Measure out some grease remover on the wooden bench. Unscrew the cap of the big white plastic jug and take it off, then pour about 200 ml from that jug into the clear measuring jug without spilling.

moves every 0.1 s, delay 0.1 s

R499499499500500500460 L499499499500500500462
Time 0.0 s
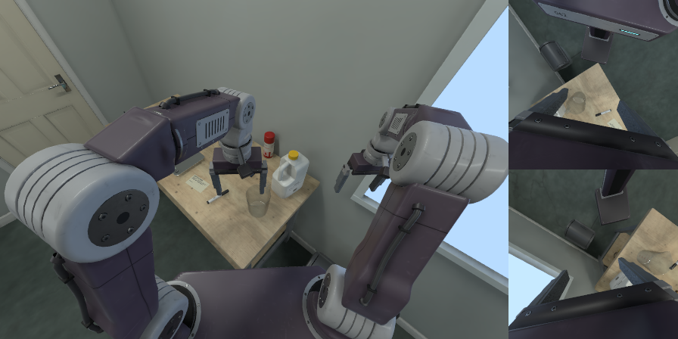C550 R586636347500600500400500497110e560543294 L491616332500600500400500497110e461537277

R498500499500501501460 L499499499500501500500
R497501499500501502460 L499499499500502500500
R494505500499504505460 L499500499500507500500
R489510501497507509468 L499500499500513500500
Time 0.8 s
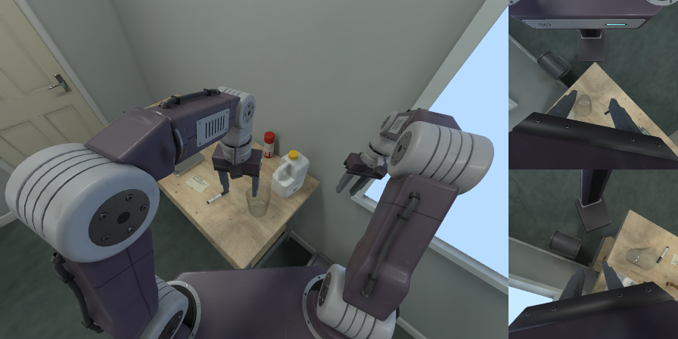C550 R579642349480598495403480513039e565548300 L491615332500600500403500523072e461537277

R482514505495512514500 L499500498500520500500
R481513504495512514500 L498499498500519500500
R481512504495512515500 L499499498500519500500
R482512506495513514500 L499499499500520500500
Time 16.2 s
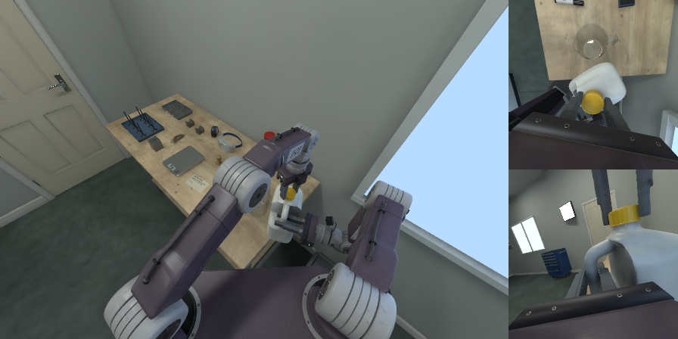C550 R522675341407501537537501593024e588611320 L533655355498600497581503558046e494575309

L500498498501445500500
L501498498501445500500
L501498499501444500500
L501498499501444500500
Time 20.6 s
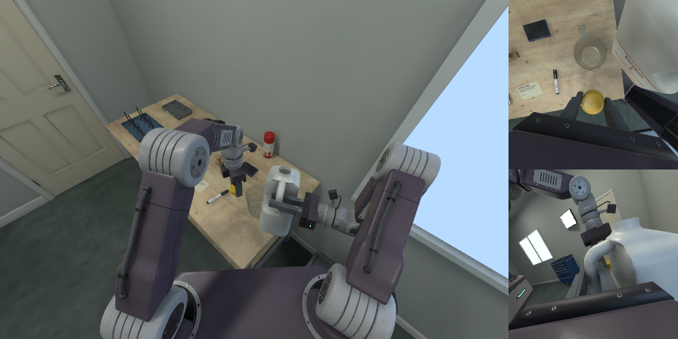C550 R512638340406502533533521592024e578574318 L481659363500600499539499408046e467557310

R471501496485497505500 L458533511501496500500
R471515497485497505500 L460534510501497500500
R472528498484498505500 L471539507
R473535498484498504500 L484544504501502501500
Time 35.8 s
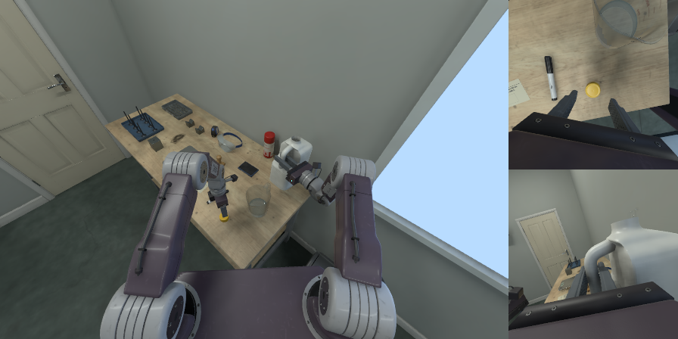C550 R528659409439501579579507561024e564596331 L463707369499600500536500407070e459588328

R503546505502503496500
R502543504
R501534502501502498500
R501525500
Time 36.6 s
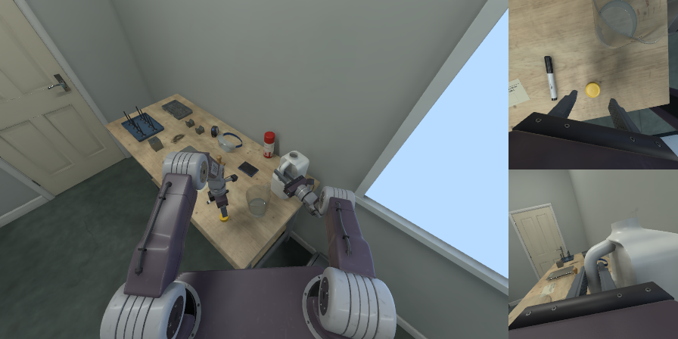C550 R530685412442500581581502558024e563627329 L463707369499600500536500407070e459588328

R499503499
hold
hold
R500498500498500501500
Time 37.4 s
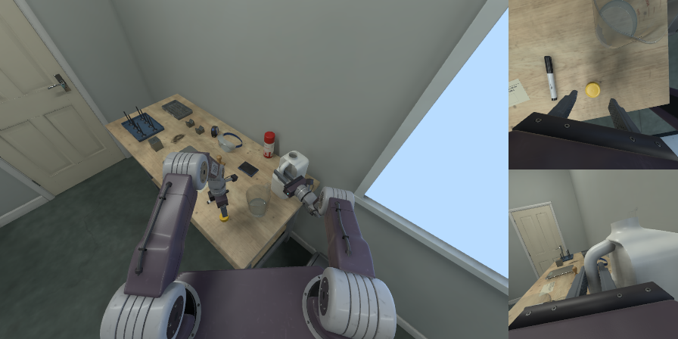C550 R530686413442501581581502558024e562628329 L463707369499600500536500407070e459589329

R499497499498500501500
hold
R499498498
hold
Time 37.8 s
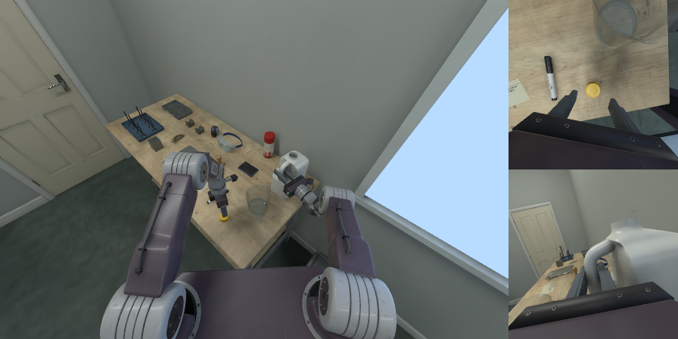C550 R530685413442502581581503558024e562627329 L463707369499600500536500407070e459589328

hold
hold
R499498499499500500515
R499499499501500499500
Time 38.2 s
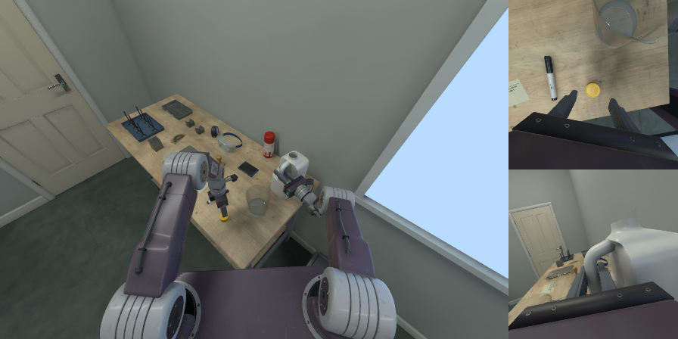C550 R530685413442501581581503558024e563628329 L463707369499600500536500407070e459589329

hold
hold
hold
hold
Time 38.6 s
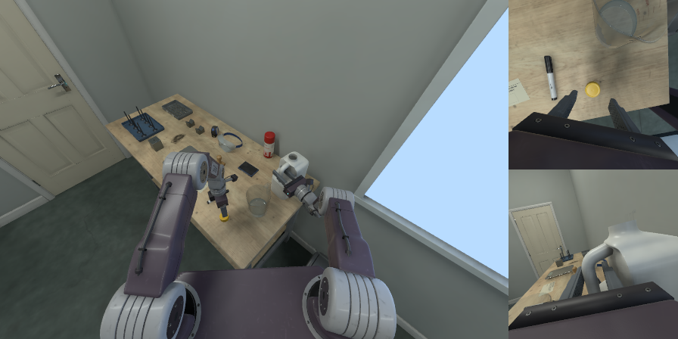C550 R530685413442501581581501558039e563628329 L463707369499600500536500407070e459589329

hold
R501501498
R502503496501500499500
R505503492
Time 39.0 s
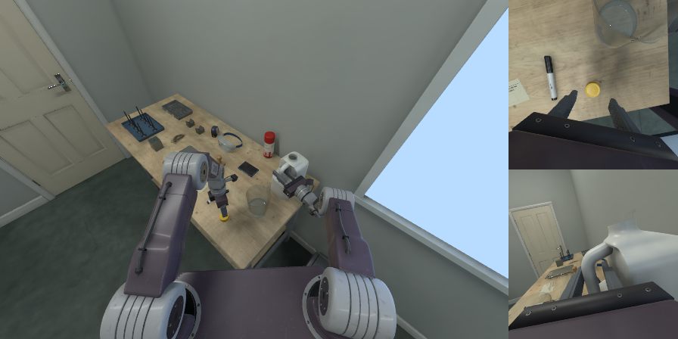C550 R530686413442501581581501558039e563628329 L463707369499600500536500407070e459589329

R509501488501500500500
R513499483
R515498479
R517499475
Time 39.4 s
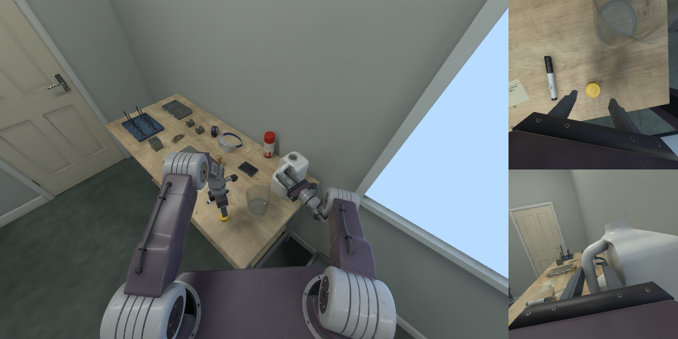C550 R534687407442501581581500558039e566628328 L463707369499600500536500407070e459589329

R518499471
R520498468
R521498467
R520498468
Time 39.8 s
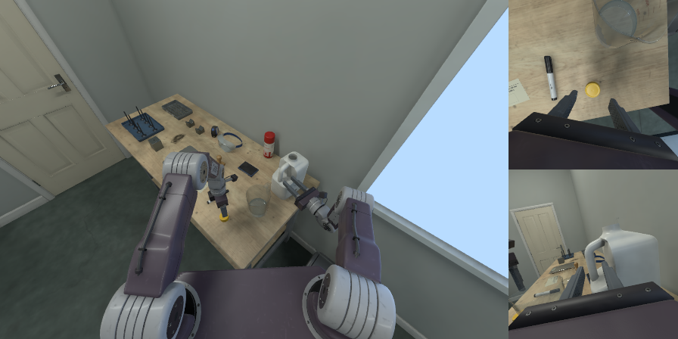C550 R543687395442501582582500558039e574625326 L463707369499600500536500407070e459589329

R518498470
R513498477
R508499486
R503499494
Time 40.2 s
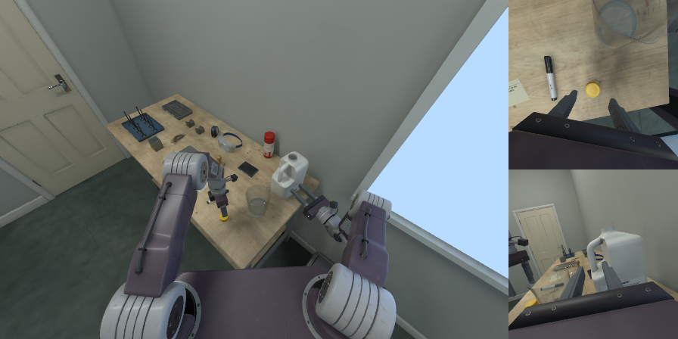C550 R549687385442501582582500558039e583623322 L463706369499600500536500407070e459589329

hold
hold
hold
hold
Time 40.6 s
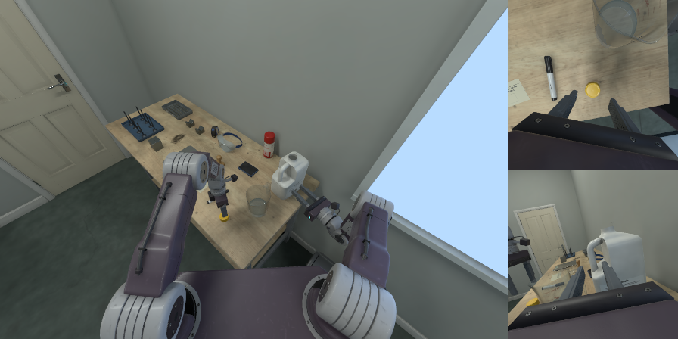C550 R550687384442500581581500558039e584623320 L463707369499600500536500407070e459589329

hold
hold
hold
hold
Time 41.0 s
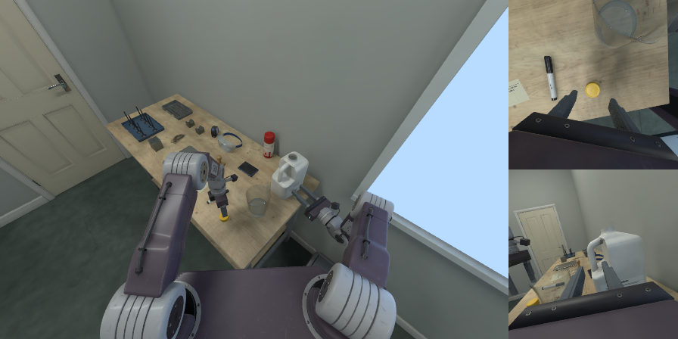C550 R550687384442500581581500558039e584623321 L463707369499600500536500407070e459589329

hold
hold
hold
hold
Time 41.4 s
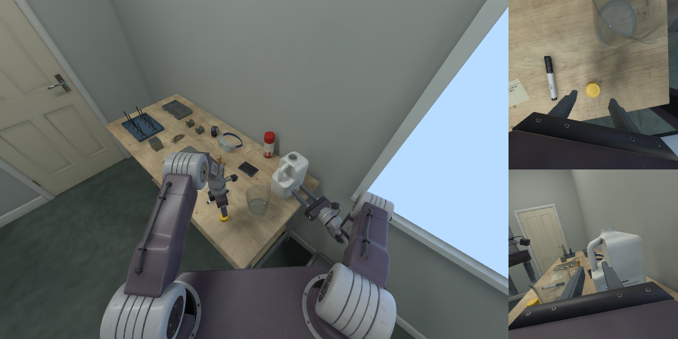C550 R550687384442500581581500558039e584623321 L463707369499600500536500407070e459589329

hold
hold
hold
hold
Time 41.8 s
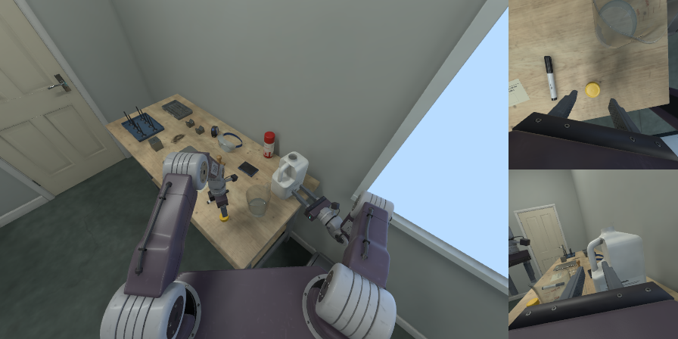C550 R550687384442500581581500558039e584623321 L463707369499600500536500407070e459589329

hold
hold
hold
hold
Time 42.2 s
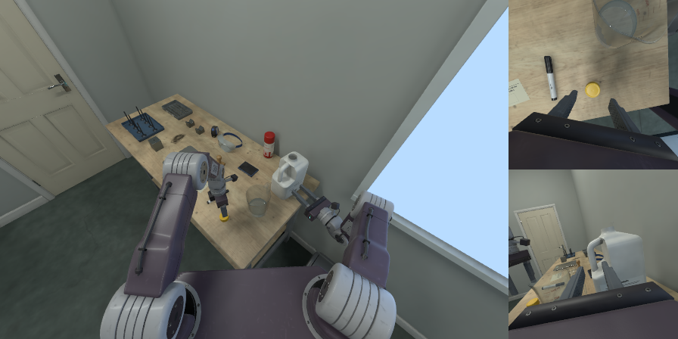C550 R550687384442500581581500558039e584623321 L463707369499600500536500407070e459589329

done
